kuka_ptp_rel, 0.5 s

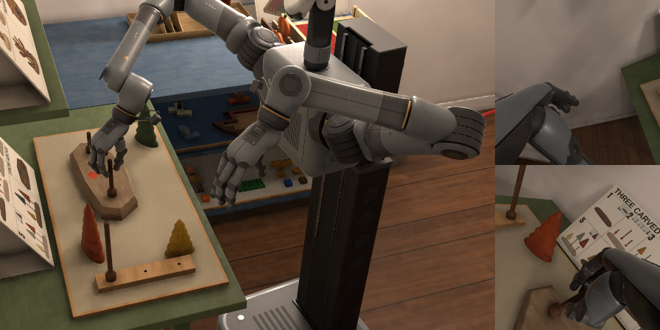R joints 103 84 -112 114 -105 38 -133, 533 -188 143, 0 0 -100, 97 23 0, 18, tips 17 29 123, 25 64 125, 6 64 124, -13 40 67. L joints 67 130 -29 140 109 -76 59, 416 315 417, 0 0 -100, -96 -28 0, 96, tips 17 13 122, 29 -106 123, 6 -107 125, -18 -107 121. Torso joints 627. Camera 964 1304 1297, -40 -70 -59, -89 46 5

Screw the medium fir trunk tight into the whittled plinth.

R: PTP_REL {A1 0.26, A2 0.14, A3 0.33, A4 0.73, A5 -1.80, A6 1.18, A7 3.77}
R: GRIP(3.0)
R: SET_thumb({thumb_x 0.2, thumb_y 7.6, thumb_z 0.1})
R: SET_index({index_x -0.8, index_y -9.4, index_z -0.8})
R: SET_middle({middle_x 0.0, middle_y -8.7, middle_z 0.0})
L: PTP_REL {A1 -0.02, A2 0.03, A3 -0.08, A4 -0.04, A5 -0.02, A6 0.07, A7 -0.07}
